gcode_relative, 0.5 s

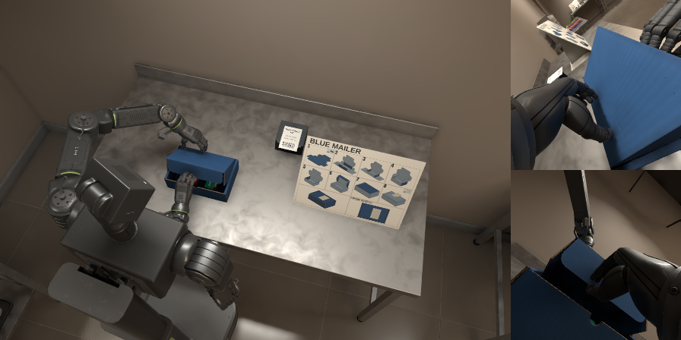R 416 80 117, 87 21 -44, 43 10 90, 10, tips 12 29 103, 14 50 106, 4 53 106, -12 53 103, -23 56 91. L 546 107 116, -11 -2 -99, -15 99 0, 61, tips 13 -3 104, 17 -76 105, 3 -76 105, -10 -76 102, -23 -77 91. Base. Camera -162 -439 1444, 46 19 -87, 37 -93 0

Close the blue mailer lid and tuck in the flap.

T1 G91 G1 X-2.0 Y-1.6 Z-3.4 A-0.4 B1.4 C0.2 S11.2
T1 M100 (middle) -0.1 0.9 0.4
T2 G91 G1 X-4.0 Y-0.7 Z0.0 A0.0 B-0.1 C0.3 S59.3
T2 M100 (thumb) 0.6 -1.1 -0.3
